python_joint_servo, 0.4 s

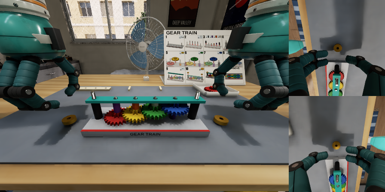R joints 113 77 -91 133 93 -74 -101, 376 -190 70, 0 0 -100, -100 0 0, 39, tips 0 -29 129, 12 28 130, -12 28 130. L joints 85 71 -57 132 -92 93 81, 376 182 69, 0 0 -100, 100 -1 0, 39, tips 0 29 129, 12 -28 130, -12 -28 131. Torso joints 410. Base. Head 0 26. Camera 191 0 171, 90 0 -44, 0 -100 0
right.servo_j([1.968, 1.348, -1.580, 2.325, 1.623, -1.293, -1.756])
right.gripper.move(0.039)
right.move_thumb(0.000, -0.029, 0.129)
right.move_index(0.012, 0.028, 0.130)
right.move_middle(-0.012, 0.028, 0.130)
left.servo_j([1.492, 1.232, -0.995, 2.311, -1.603, 1.618, 1.405])
left.gripper.move(0.039)
left.move_thumb(0.000, 0.029, 0.129)
left.move_index(0.012, -0.028, 0.130)
left.move_middle(-0.012, -0.028, 0.131)
torso.move(0.410)
base.move(0.000, 0.000, 0.000)
head.move(0.001, 0.451)

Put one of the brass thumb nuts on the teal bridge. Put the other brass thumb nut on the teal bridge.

right.servo_j([1.917, 1.319, -1.602, 2.317, 1.554, -1.262, -1.735])
right.gripper.move(0.040)
left.servo_j([1.444, 1.213, -1.027, 2.297, -1.675, 1.589, 1.394])
left.move_thumb(0.000, 0.029, 0.130)
head.move(0.003, 0.450)
